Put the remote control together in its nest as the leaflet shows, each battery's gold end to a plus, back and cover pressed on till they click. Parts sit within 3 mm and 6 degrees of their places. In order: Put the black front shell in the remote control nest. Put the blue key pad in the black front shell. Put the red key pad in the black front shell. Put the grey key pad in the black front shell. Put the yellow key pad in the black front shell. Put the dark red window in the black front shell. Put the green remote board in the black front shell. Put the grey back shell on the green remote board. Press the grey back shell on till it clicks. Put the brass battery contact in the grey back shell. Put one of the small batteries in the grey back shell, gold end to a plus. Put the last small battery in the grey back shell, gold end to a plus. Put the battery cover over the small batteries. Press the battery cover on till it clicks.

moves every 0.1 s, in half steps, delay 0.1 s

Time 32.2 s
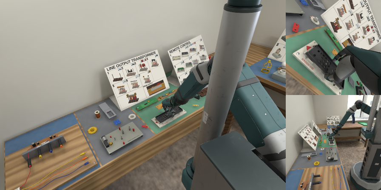C538 R528689445517598511444500583030t515517624i515578625m506545563e557568365

R500506500
R500506500t502510499
R499506499
R499504499500500500500
hold
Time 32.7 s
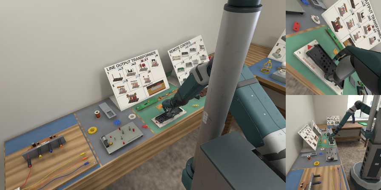C538 R528691444517598511444500583030t515516624i515578626m506545563e557570365

hold
Rt501508499i501491499
Rt500503500i500497500
Rt500499500i500501500
Rt500497500i500503500
Rt500495500i500505500
Rt500493500i500506500m500499505
Rt500495500i500503500m500498507
Rm500499507
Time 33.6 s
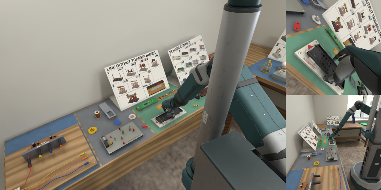C538 R528691444517598511444500583040t515510624i515585626m506544566e557570365

Rm500500506
hold
Rt500501500
Rm500500501
R500498500m500500501
R501488501
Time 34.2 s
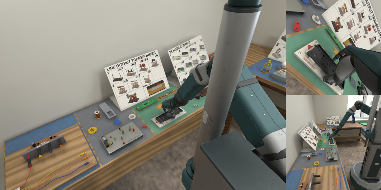C538 R528691444517598511444500583040t515509624i515585626m506543574e557570365

R501476501
R500466500
R501464499
R501476499
R500490500
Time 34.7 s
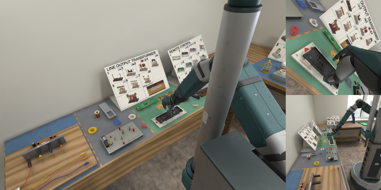C538 R528684445517598511444500583040t515509624i515585626m506543574e558566363

hold
hold
hold
R499482499499504501500t500506500i500495500
R496466499497506506500t500512500i500489500
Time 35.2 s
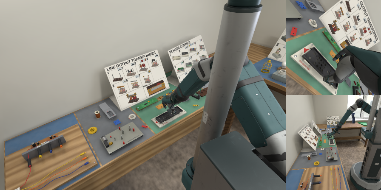C538 R528684444516598511444500583040t515509624i515585626m506543574e558565363

R490466498496514510500i500489500
R487480498493520515500t500510500i500489500
R483488500493524518500t501501499i501496499
R482490498493526521500t500501500i500496500
R482492498493528521500i500497500
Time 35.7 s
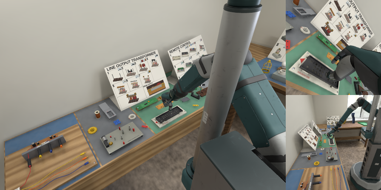C538 R524678444506600504458499591021t515522624i515571625m506543574e558562360

R483494497491528520500t500504500i500493499m500500499
R484496498493524518500t500501500i500498500m500501500
R486496497493520515500t500505499i500496499m500500499
R492498497496512510500t500501500i500503500m500500501
hold
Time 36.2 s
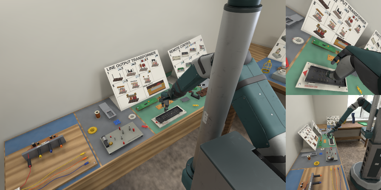C538 R520676443489599498479500598015t515525624i515566625m506544573e557561360

hold
R500500500500500500500
B500500501
B501500509
B504500523
R499498499 B507500540
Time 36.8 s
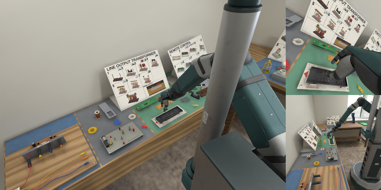C538 R518676443489599498479500598017t515524624i515569625m506543574e557561360

B509500554
R499500499 B511501565
R499500499 B512501571
B512501573
B511501569
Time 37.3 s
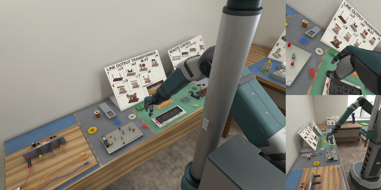C538 R493676432489599495460500592017t515524624i515569625m506543574e547561358

B510501562
B509500550
B507500536
B503500519
R501500501
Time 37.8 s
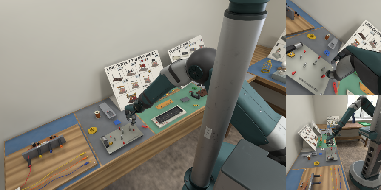C538 R470676417490599493442500582017t515524624i515569625m506543574e538561355

hold
hold
hold
hold
R483500520
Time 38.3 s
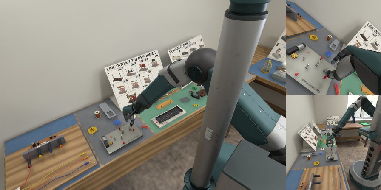C538 R469676416491599493442500581017t515524624i515569625m506543574e538561355

R464502541
R448506556
R441508560
R441508560
R444512560
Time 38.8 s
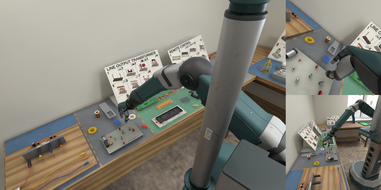C538 R458678428491599493442501581017t515524624i515569625m506543574e532575361

R451520550
R460528539
R474536519
R486538505
R496524499
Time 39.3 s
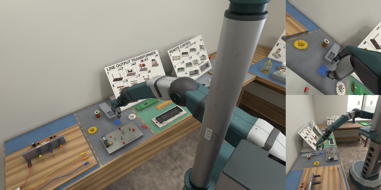C538 R448683438491599493442501581017t515524624i515569625m506543574e528590365

hold
hold
R500500500
hold
hold
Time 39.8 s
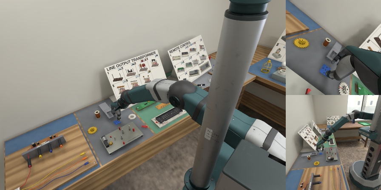C538 R448687438491599493442500581017t515524624i515569625m506543574e528593365

hold
R497510497
R494522494500498500500
R494528491
R497524494
R499520496
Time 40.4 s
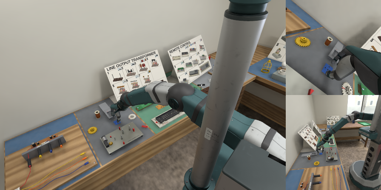C538 R447690437491599493441500581017t515524624i515569625m506543574e527595365

R499514499
R499508499
hold
R500500500
hold
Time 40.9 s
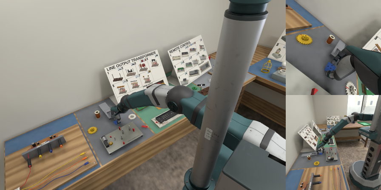C538 R446694436491599493441500581017t515524624i515569625m506543574e526598365

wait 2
Rt500504500i500497500
hold
Rt500504500i500497500
Rt500504500i500496500
Rt500504500
Rt500500499i499500500
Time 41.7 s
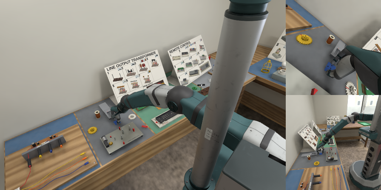C538 R447693436491599493441500581012t515528624i516566625m506543574e526598365

Rt500504499i500496499m500500499
Ri500497499m500500497
R503500500
Rm500500497
Rm500500497
R500498500m500500497
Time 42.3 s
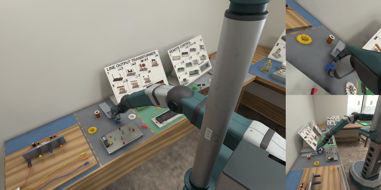C538 R447693436491599493441500581009t515530624i515565625m506544571e526598365

R500494500
R500484500
R500474500
R500464500
R503458497
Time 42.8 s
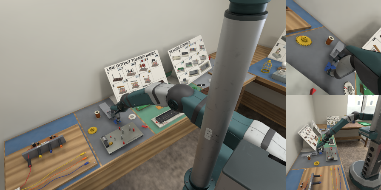C538 R447691436491599493441500581009t515530624i515565625m507544568e527596365

R507452493
R519452485
R536456474
R553466462500502500500
R564476454
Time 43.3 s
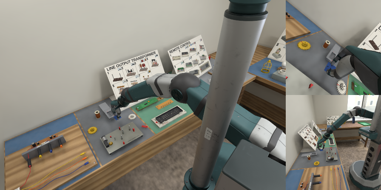C538 R451680433490599493441500581009t515530624i515565625m507544568e529582362

R571484450499502499500
R577486447499502499500t500504499i500496499m500500499
R581486443499502499500
R581486437499502499500i501496499m500500498
R579486437499502499500
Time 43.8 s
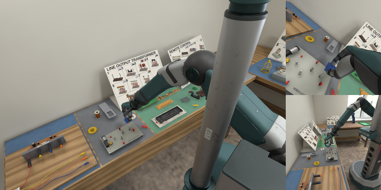C538 R469675420490599494443499582009t515530624i515564625m507544568e538562356

R574484442499502499500
R570484446499502499500
R564486451499502499500
R549490464
R524496482
